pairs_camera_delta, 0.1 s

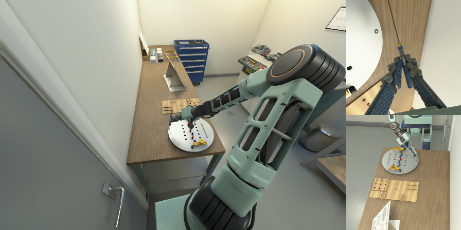R -1 32 786, -69 24 69, -73 -23 -65, 9. Base. Camera 693, 0 -72 -69

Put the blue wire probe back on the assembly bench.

position x=-47 y=+2 z=+15 rotation rx=-6.0 ry=+5.5 rz=-5.1 grip=-9 | base forward=+0 left=+0 turn_left=+0.0
